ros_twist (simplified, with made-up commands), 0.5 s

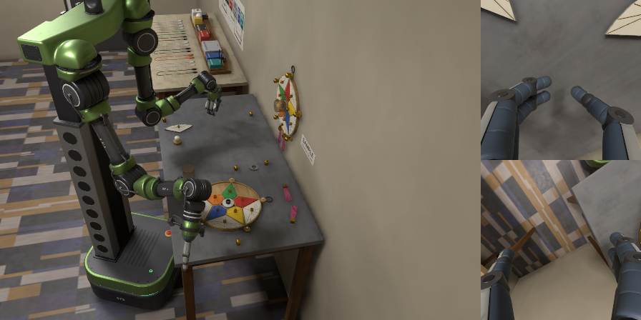R 520 -450 973, 0 0 -100, 0 100 0, 126, tips 0 -75 146, 12 74 147, -12 74 147. L 313 537 889, 0 -1 -100, 29 96 -1, 27, tips 0 23 145, 12 -21 146, -12 -22 146. Base. Camera 839 -1263 2110, -15 75 -64, 97 23 4

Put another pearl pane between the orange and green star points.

right_twist: {linear: {x: 0.000, y: 0.001, z: 0.000}, angular: {x: 0.00, y: 0.00, z: 0.00}}
right_gripper: {position: 0.126}
right_thumb: {thumb_x: 0.000, thumb_y: 0.000, thumb_z: 0.000}
right_index: {index_x: 0.000, index_y: 0.000, index_z: 0.000}
right_middle: {middle_x: 0.000, middle_y: 0.000, middle_z: 0.000}
left_twist: {linear: {x: -0.084, y: 0.198, z: -0.010}, angular: {x: 0.00, y: 0.01, z: 0.47}}
left_gripper: {position: 0.027}
left_thumb: {thumb_x: 0.000, thumb_y: 0.000, thumb_z: 0.000}
left_index: {index_x: 0.000, index_y: 0.000, index_z: 0.000}
left_middle: {middle_x: 0.000, middle_y: 0.000, middle_z: 0.000}
cmd_vel: {linear: {x: 0.000, y: 0.000}, angular: {z: 0.000}}
